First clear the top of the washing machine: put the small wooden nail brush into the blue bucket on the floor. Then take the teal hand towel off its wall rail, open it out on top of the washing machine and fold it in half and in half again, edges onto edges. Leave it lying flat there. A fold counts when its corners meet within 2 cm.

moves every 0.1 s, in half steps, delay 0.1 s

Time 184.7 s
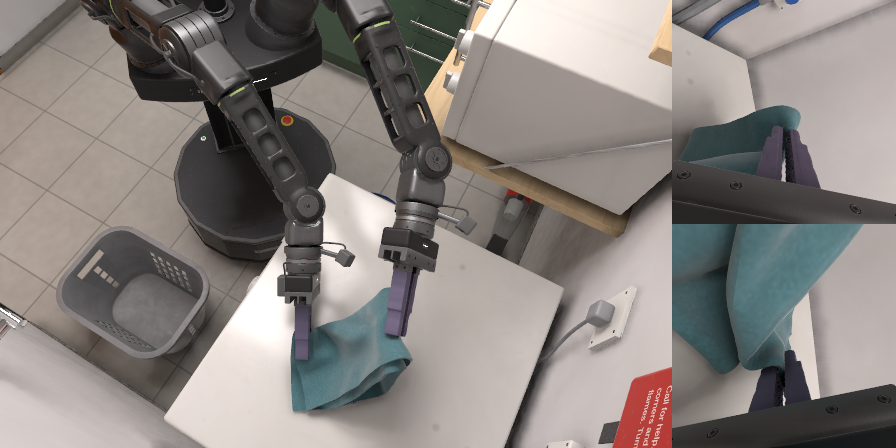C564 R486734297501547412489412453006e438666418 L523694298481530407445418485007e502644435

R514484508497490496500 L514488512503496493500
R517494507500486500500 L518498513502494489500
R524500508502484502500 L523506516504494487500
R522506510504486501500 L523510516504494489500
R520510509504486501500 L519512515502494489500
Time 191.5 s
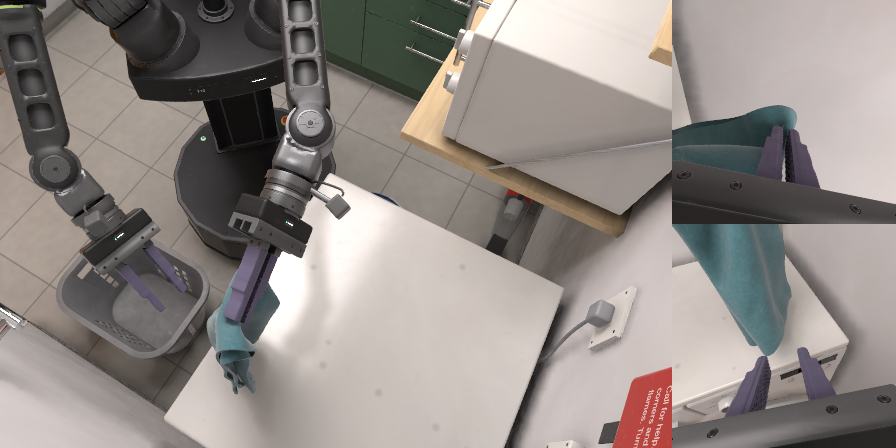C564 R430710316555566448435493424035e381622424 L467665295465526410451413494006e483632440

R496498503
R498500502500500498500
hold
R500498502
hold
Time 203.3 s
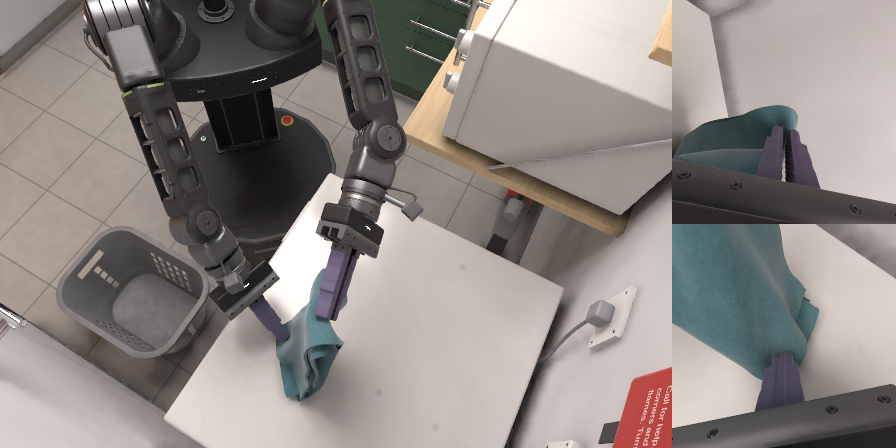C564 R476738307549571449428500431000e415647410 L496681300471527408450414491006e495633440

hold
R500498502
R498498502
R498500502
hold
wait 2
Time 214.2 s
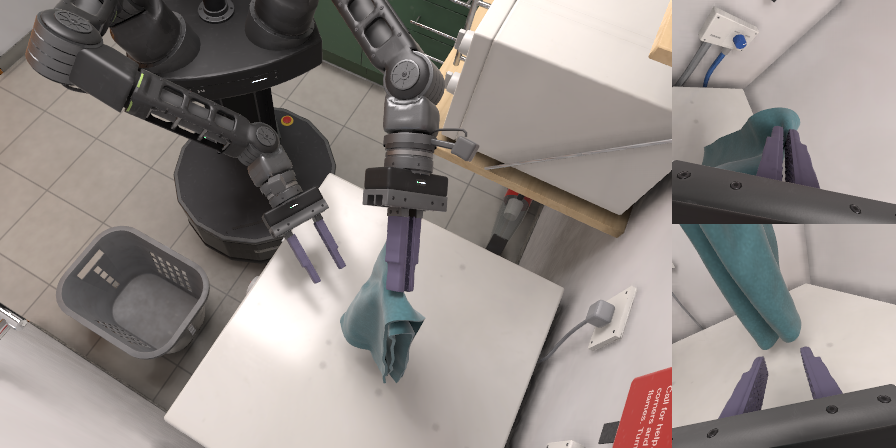C564 R498721332550538422416500446042e393652401 L521661304494544410421443478006e488630442

hold
hold
hold
hold
hold
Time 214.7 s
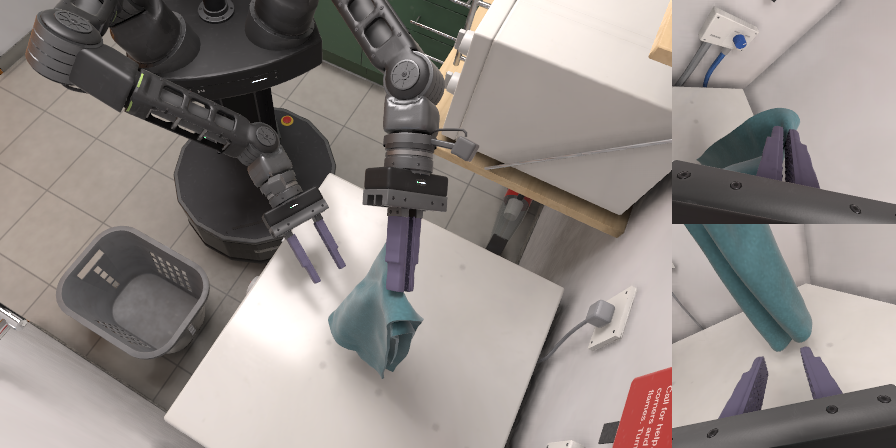C564 R498721332550538422416500446042e393652401 L521661304494544410421443478006e488630442

hold
hold
hold
hold
hold
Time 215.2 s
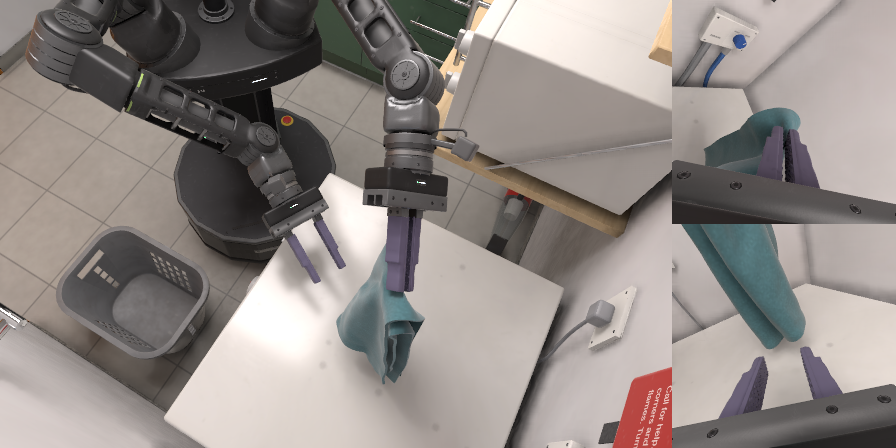C564 R498721332550538422416500446042e393652401 L521661304494544410421443478006e488630442

hold
hold
hold
hold
hold
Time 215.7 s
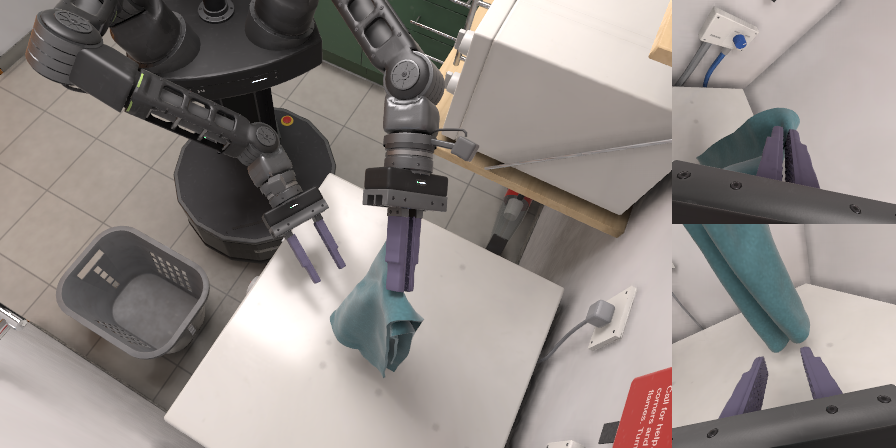C564 R498721332550538422416500446042e393652401 L521661304494544410421443478006e488630442

hold
hold
hold
hold
hold
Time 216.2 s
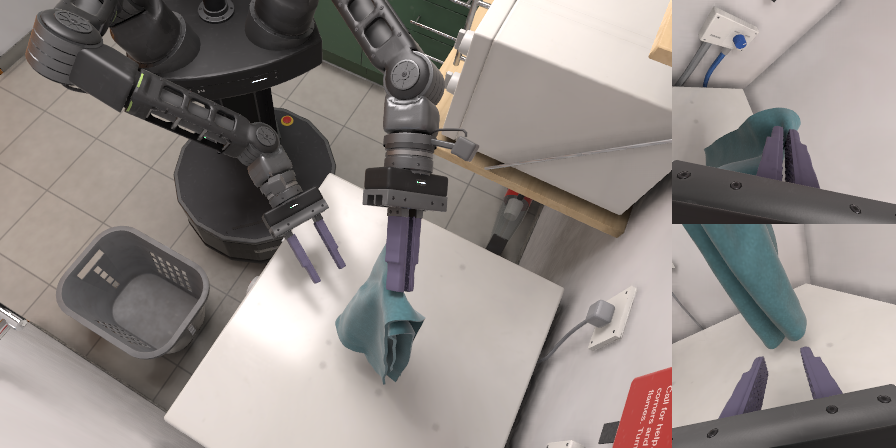C564 R498721332550538422416500446042e393652401 L521661304494544410421443478006e488630442

hold
hold
hold
hold
hold
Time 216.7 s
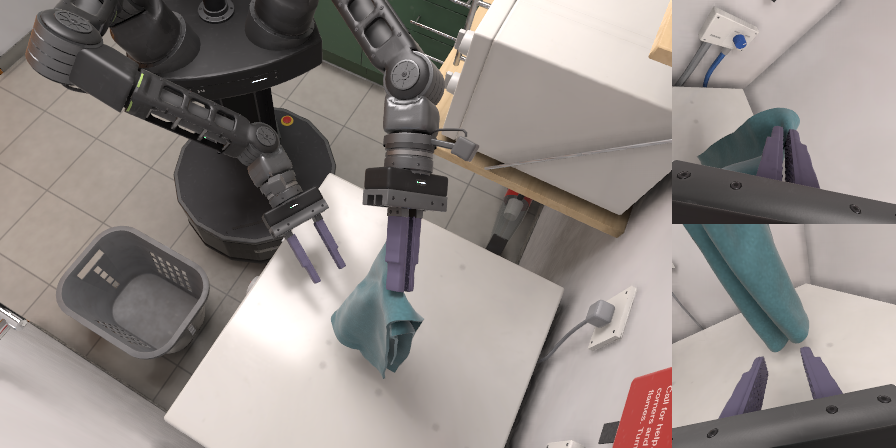C564 R498721332550538422416500446042e393652401 L521661304494544410421443478006e488630442

hold
hold
hold
hold
hold
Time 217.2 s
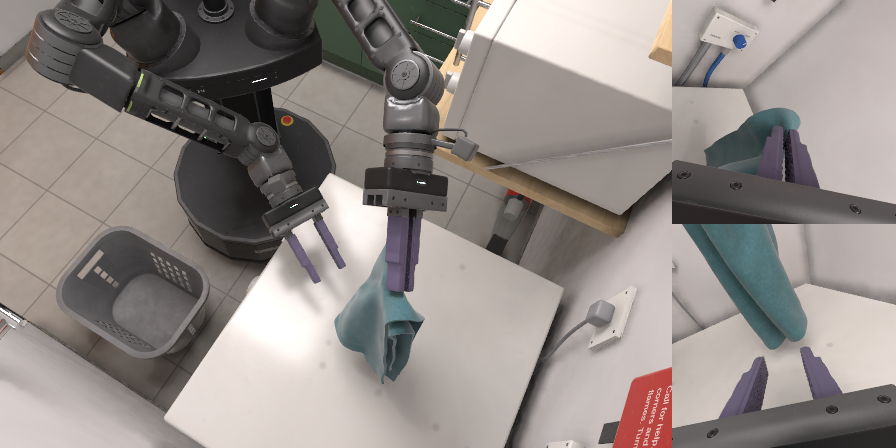C564 R498721332550538422416500446042e393652401 L521661304494544410421443478006e488630442

hold
hold
hold
hold
hold
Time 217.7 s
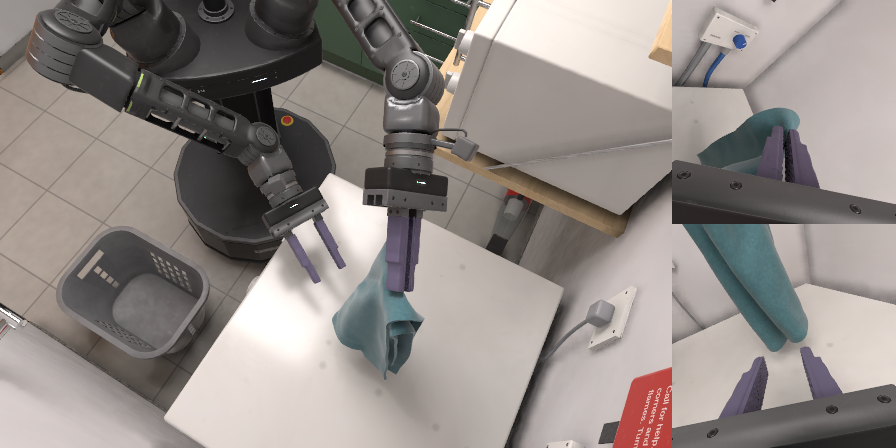C564 R498721332550538422416500446042e393652401 L521661304494544410421443478006e488630442

hold
hold
hold
R500498502500502500500
R501500494
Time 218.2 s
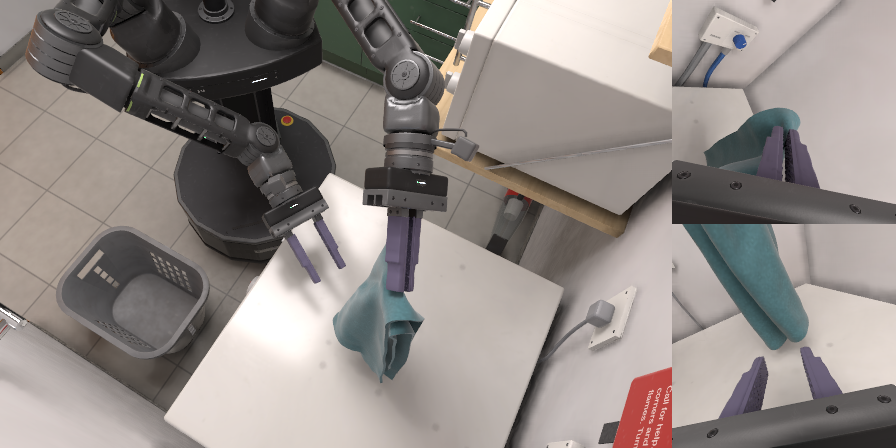C564 R498721332550538422416500446042e393652401 L521661304494544410421443478006e488630442

R503500483498504498503
R503502471498508498500
R505502461498510498500
R509502456498508498500
R509502460498506498500
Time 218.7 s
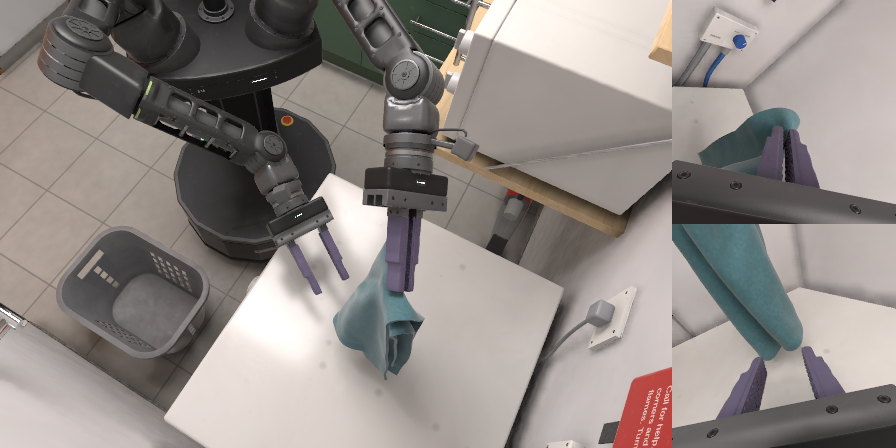C564 R499722325546536419413500451045e397655400 L521661304494544410421443478006e488630442

R508502464
R508500466500502500500
R509502470
R507502472
R505500481
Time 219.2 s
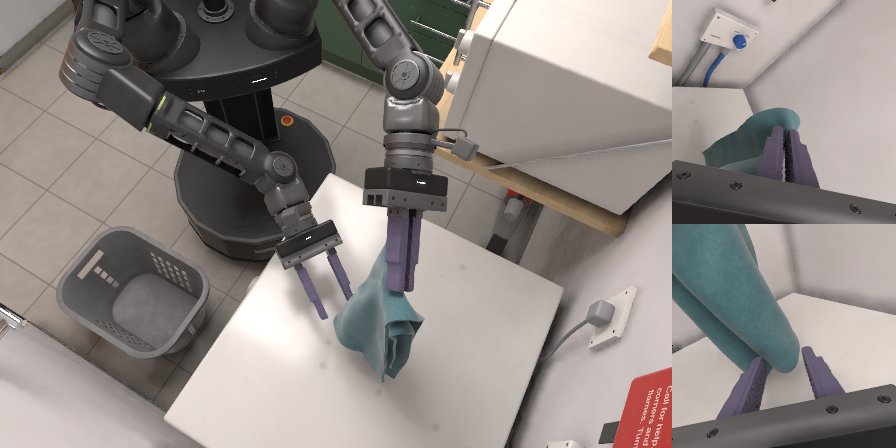C564 R502723315543536417411500454045e402661399 L521661304494544410421443478006e488630442

R502498487
hold
hold
hold
hold
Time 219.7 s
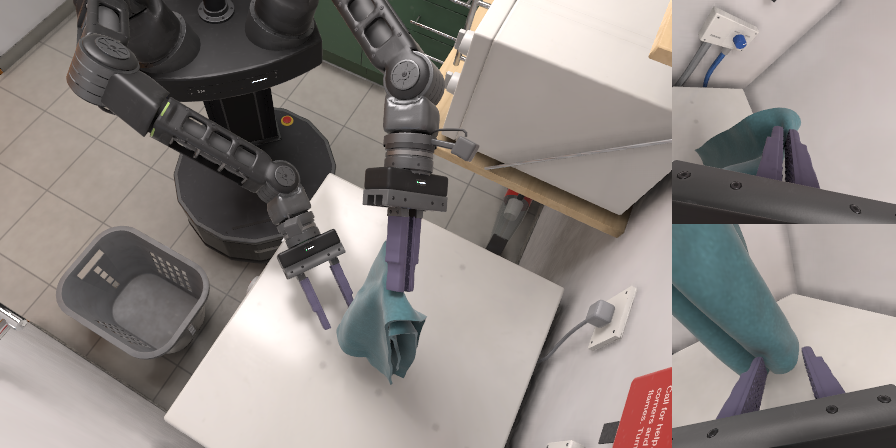C564 R503724311543536417411500454045e404663399 L521661304494544410421443478006e488630442

hold
R500498500
R506498497
R511496494498500500500
R508496497
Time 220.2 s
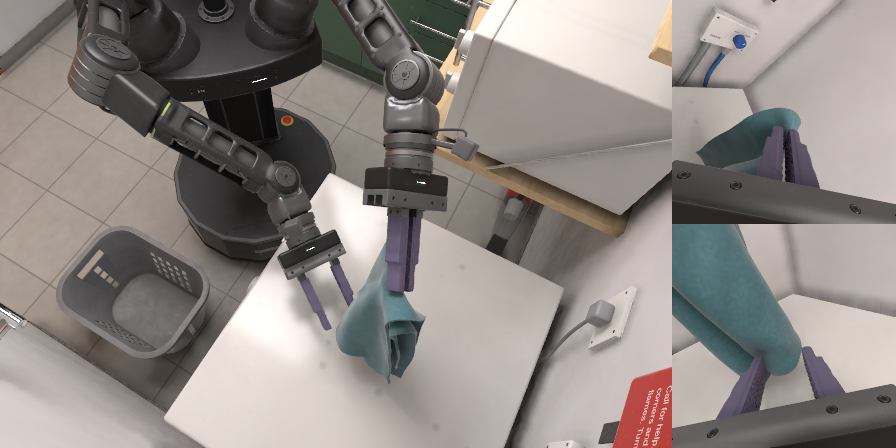C564 R504724311543536417411500454045e404663399 L521661304494544410421443478006e488630442

R502498500
hold
R498498502500500500460
R498498502500500500460
R498498502500500500460
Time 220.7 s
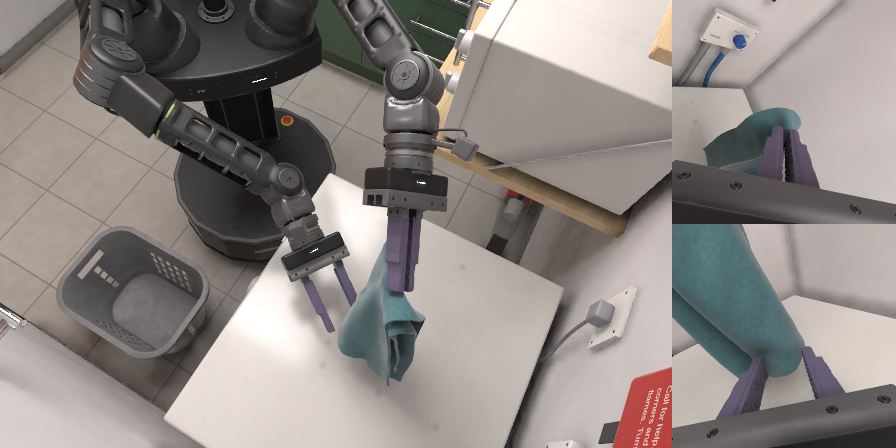C564 R505724310543535417411500454045e406664399 L521661304494544410421443478006e488630442

hold
R498498502500500500460
R498496502500500500490
R498496502500500500490
R498498502500500500492
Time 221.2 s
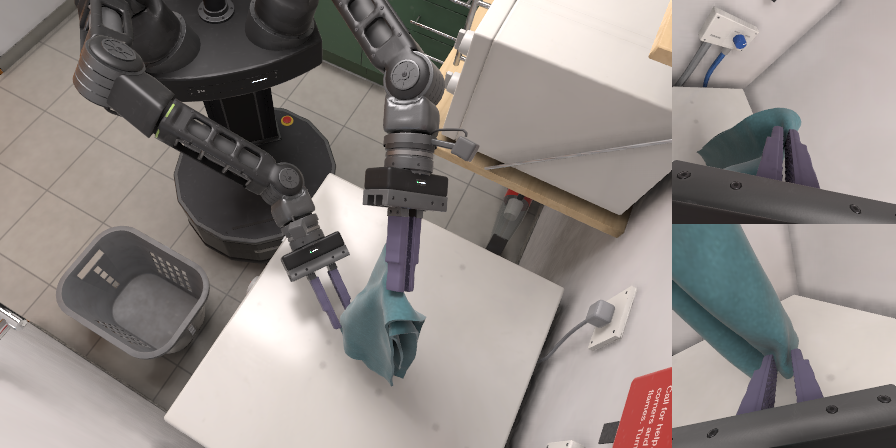C564 R505724310543536417411500454016e406664399 L521661304494544410421443478006e488630442

R498498500500500500491
R498498500500500500490
R500498502500500500490
R500498502500500500494
R498498502
